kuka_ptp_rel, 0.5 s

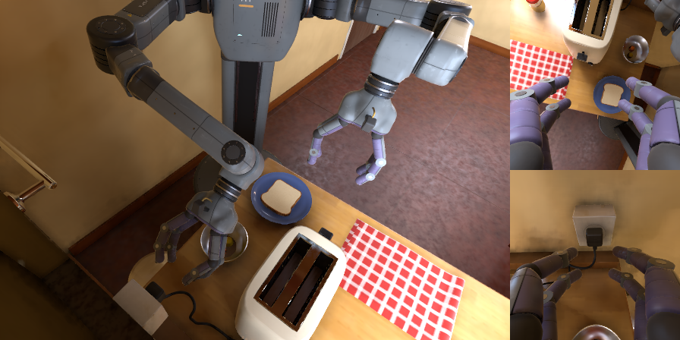R joints 90 29 -97 76 -147 83 4, 847 -215 172, 65 -54 -53, -64 -77 0, 57, tips 22 -38 176, 22 39 176, -22 33 176, -22 -34 176. L joints 101 51 -87 89 -83 82 -77, 677 147 306, 25 -21 -95, -45 -89 8, 95, tips 22 61 176, 22 -53 176, -22 -53 176, -22 53 176. Torso joints 724. Camera 1097 -121 820, -62 11 -78, 8 99 8

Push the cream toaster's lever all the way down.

R: PTP_REL {A1 2.01, A2 0.37, A3 0.62, A4 7.01, A5 1.30, A6 6.38, A7 2.02}
R: GRIP(51.9)
R: SET_index({index_x 0.0, index_y -1.8, index_z 0.1})
R: SET_middle({middle_x 0.0, middle_y 0.9, middle_z 0.1})
L: PTP_REL {A1 -9.94, A2 0.05, A3 0.02, A4 -4.02, A5 -3.15, A6 -16.96, A7 -18.23}
L: GRIP(60.8)
L: SET_thumb({thumb_x 0.0, thumb_y -16.7, thumb_z 0.0})
L: SET_index({index_x 0.0, index_y 11.8, index_z 0.0})
L: SET_middle({middle_x 0.0, middle_y 11.8, middle_z 0.0})
L: SET_ring({ring_x 0.0, ring_y -11.8, ring_z 0.0})
